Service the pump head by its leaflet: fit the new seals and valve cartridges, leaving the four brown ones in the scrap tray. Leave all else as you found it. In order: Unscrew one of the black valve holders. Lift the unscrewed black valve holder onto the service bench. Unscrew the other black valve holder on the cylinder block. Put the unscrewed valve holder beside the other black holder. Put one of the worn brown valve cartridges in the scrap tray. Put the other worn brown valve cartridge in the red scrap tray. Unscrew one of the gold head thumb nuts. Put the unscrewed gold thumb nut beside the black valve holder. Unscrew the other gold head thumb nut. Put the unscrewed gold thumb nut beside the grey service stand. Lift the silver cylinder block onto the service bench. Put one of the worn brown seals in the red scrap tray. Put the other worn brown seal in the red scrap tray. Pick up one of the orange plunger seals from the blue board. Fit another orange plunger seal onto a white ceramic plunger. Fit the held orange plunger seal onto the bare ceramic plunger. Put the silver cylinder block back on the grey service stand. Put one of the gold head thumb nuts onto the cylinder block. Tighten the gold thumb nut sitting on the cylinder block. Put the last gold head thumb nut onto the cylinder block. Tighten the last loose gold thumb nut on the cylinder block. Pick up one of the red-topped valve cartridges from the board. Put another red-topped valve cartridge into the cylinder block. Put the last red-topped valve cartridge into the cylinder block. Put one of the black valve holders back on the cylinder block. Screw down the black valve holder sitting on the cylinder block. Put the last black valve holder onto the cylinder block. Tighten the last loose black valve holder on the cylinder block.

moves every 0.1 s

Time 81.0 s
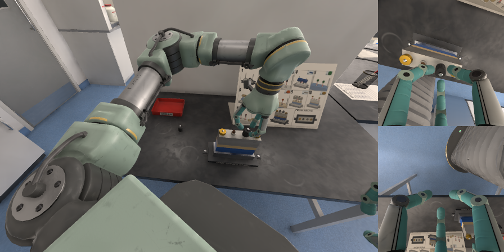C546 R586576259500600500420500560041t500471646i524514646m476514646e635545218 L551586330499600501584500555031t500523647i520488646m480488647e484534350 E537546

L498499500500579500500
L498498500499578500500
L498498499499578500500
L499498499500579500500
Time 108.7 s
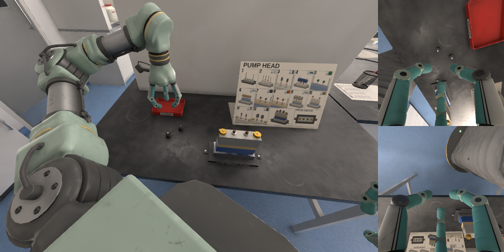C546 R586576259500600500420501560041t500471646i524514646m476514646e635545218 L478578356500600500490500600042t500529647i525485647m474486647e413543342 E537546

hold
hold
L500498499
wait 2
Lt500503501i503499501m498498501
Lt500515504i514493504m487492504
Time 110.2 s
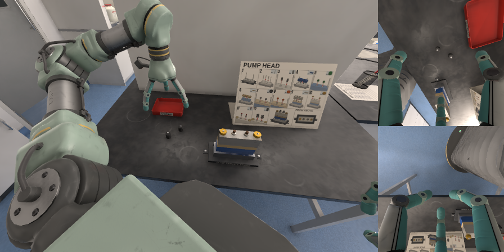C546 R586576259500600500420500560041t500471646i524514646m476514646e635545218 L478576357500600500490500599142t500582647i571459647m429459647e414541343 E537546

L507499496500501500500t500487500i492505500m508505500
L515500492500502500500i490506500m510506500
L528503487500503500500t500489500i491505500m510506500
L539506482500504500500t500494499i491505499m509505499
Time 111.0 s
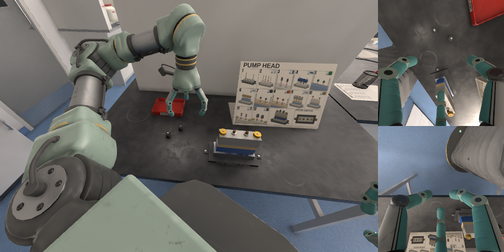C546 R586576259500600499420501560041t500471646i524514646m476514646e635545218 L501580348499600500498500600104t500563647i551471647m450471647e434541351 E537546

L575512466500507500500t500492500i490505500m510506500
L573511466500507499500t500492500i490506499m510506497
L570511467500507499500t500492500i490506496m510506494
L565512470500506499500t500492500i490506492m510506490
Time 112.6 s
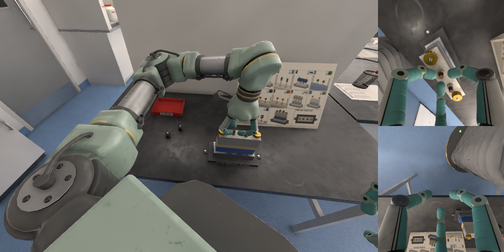C546 R586576259500600500420500560041t500471646i524514646m476514646e635545218 L540593330500600500511500599023t500522633i516491633m484491633e476548354 E537546

Lt500498499i497502498m503502498
L498499500t500498500i499500500m500501500
Li501500500m499500500
Li501499501m499499501
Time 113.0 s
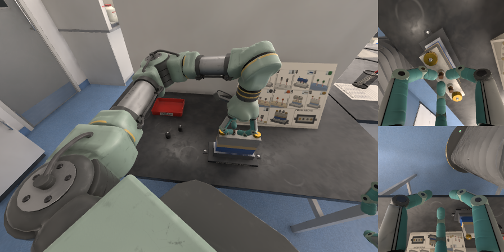C546 R586576259500600500420500560041t500471646i524514646m476514646e635545218 L540593330500600500511500599019t500518632i514492632m485492632e476548354 E537546

hold
hold
L499500500
L498501501
L498503501
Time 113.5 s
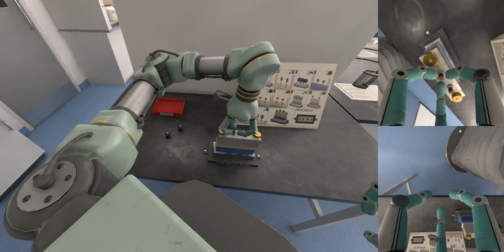C546 R586576259500600500420500560041t500471646i524514646m476514646e635545218 L540593331500600500511500599020t500518633i515491633m485491633e475548354 E537546

L498503501
hold
hold
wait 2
Lt500495500i496503500m504503500
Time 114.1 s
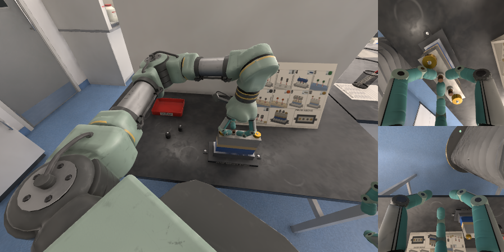C546 R586576259500600500420500560041t500471646i524514646m476514646e635545218 L540594331500600500511500599020t500518633i515491633m485491633e475549354 E537546

hold
Lt500495500i496503500m504503500
Lt500496500i495502500m505502500
Lt500496500i495502500m501500500
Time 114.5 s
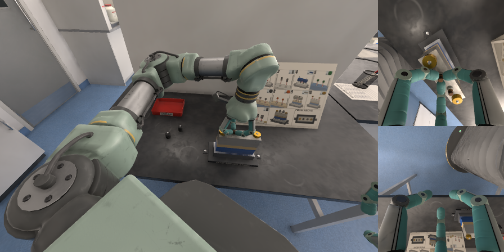C546 R586576259500600500420500560041t500471646i524514646m476514646e635545218 L540594331500600500511500599010t500512633i511494633m488493633e475549354 E537546

Lt500496500i499500500m500500499
Lt500499499i497502497m504502497
Lt500499498i496503496
Lm505503497
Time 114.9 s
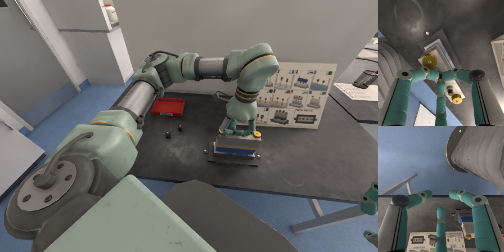C546 R586576259500600500420500560041t500471646i524514646m476514646e635545218 L540594331500600500511500599009t500511633i511494634m488493633e475549354 E537546

Li496502497
hold
L499498501
L499497500
L499495500
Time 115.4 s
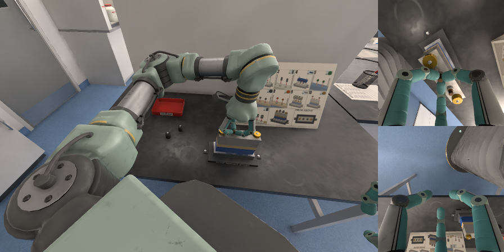C546 R586576259500600500420500560041t500471646i524514646m476514646e635545218 L540594331500600500511500599009t500510632i511494633m488493633e475549355 E537546

L499493500
L499491500
L500490500m503501499
L500487500m502501499
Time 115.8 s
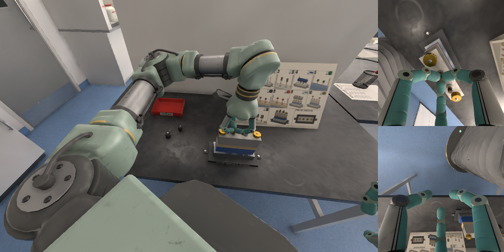C546 R586576259500600500420500560041t500471646i524514646m476514646e635545218 L540592331500600500511500599005t500511632i509495632m490495632e475547354 E537546

L499485499m502501499
L499485499t500499500
L498487499
hold
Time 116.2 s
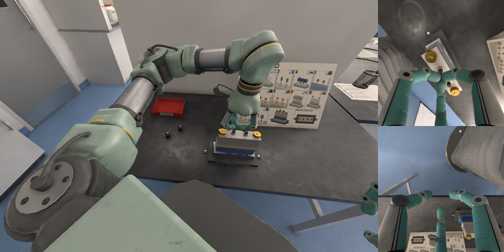C546 R586576259500600500420500560041t500471646i524514646m476514646e635545218 L540588331500600500511500599004t500511632i508495631m491495632e475544354 E537546

hold
hold
hold
L499490499i498502499
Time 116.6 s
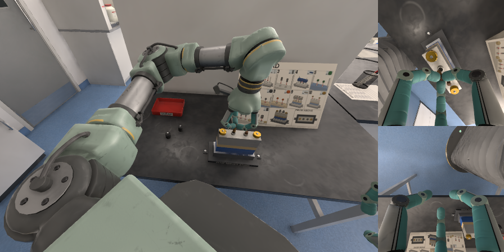C546 R586576259500600500420500560041t500471646i524514646m476514646e635545218 L540587331500600500511500599005t500511632i509495632m491495632e475544354 E537546

L497484502
L487486512
L474495526
L461506540
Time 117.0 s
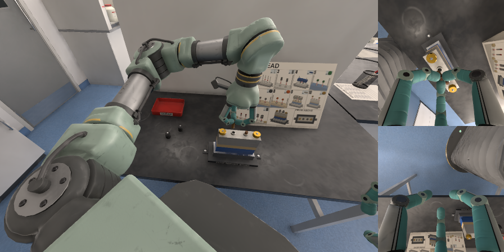C546 R586576259500600500420500560041t500471646i524514646m476514646e635545218 L537583335500600500511500599006t500511633i509495632m490494632e471541354 E537546

L452514551
L446517557
L442519559
L441519559
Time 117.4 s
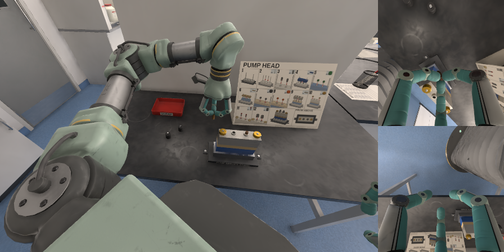C546 R586576259500600500420500560041t500471646i524514646m476514646e635545218 L521588352500600500511500599006t500511633i509495632m490494632e452543355 E537546

L441521558
L442521557
L444521557
L445521558
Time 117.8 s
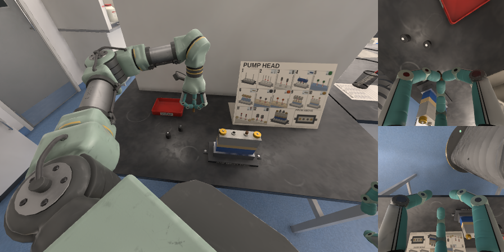C546 R586576259500600500420500560041t500471646i524514646m476514646e635545218 L505595368500600500511500599006t500511633i509495632m490494632e435547352 E537546

L445521559
L444521560
L443520559
L447521555
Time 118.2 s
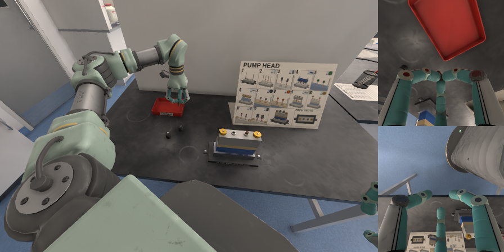C546 R586576259500600500420500560041t500471646i524514646m476514646e635545218 L485603390500600499511501599006t500511633i509495632m490494632e427549350 E537546

L455522547
L469525532
L484526517
L494519506
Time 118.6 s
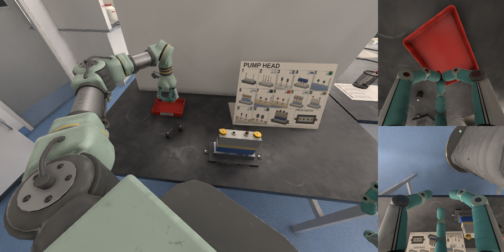C546 R586576259500600500420501560041t500471646i524514646m476514646e635545218 L474610402500600499511501599006t500511633i509495632m490494632e427552350 E537546

Lt500497498m502502499
hold
hold
hold
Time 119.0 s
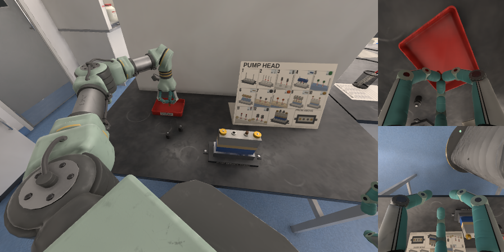C546 R586576259500600500420501560041t500471646i524514646m476514646e635545218 L473614404500600500511500599005t500511632i509495632m490494633e426554350 E537546

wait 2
L501498498
L502498497
Li498501499
hold
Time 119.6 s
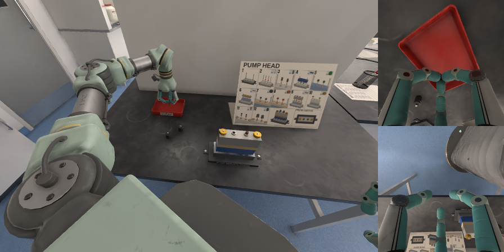C546 R586576259500600500420501560041t500471646i524514646m476514646e635545218 L473614403500600500511500599005t500511632i509495632m490494633e426554350 E537546

hold
hold
L501502499
L502506500
L502511500
